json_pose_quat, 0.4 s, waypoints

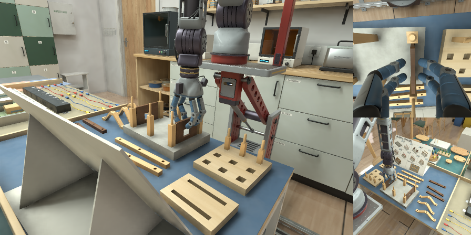R 594 73 97, 0 0 -100, 2 100 0, 25, tips 19 -21 146, 18 21 146, -18 21 146, -18 -20 146. Base. Camera 1093 470 356, -70 -62 -36, -67 74 3
{"arm": {"position": [0.594, 0.073, 0.097], "rotation": [0.001, 0.012, 1.000, -0.002], "gripper": 0.025, "thumb": [0.019, -0.021, 0.146], "index": [0.018, 0.021, 0.146], "middle": [-0.018, 0.021, 0.146], "ring": [-0.018, -0.020, 0.146]}, "base": [0.000, 0.000, 0.000]}

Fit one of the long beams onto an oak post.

{"arm": {"position": [0.594, 0.072, 0.109], "gripper": 0.030, "thumb": [0.019, -0.023, 0.146], "index": [0.018, 0.022, 0.146], "middle": [-0.018, 0.023, 0.146], "ring": [-0.018, -0.023, 0.146]}}
